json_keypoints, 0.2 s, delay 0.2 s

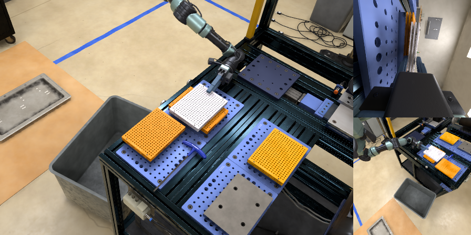R 667 176 958, 79 -60 -13, 10 -8 99, 23. Camera 1616 -113 1966, -63 11 -77, 8 99 7
{"arm": {"points": [573.0, 248.8, 973.0, 665.2, 177.9, 936.5, 669.5, 174.6, 979.3]}}

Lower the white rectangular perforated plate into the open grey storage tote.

{"arm": {"points": [572.7, 248.8, 972.8, 666.2, 177.1, 947.8, 668.2, 175.6, 967.8]}}
